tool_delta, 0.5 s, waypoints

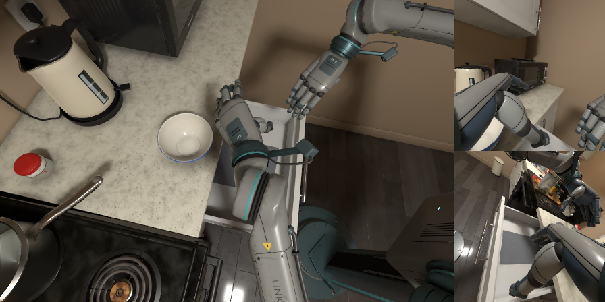R 252 463 348, 0 100 1, -67 1 -74, 93, tips 15 -10 122, 21 103 119, 4 105 123, -13 105 119, -28 102 98. L 72 370 267, 37 60 71, 67 36 -65, 93, tips 15 10 122, 21 -104 119, 4 -105 123, -13 -106 119, -28 -102 98. Camera 1480, 4 92 39, 100 -5 0

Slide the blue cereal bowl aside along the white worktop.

R500500500t500500500i500500500m500500500r500500500 L411501490486432511500t500500500i500500500m500500500r500500500
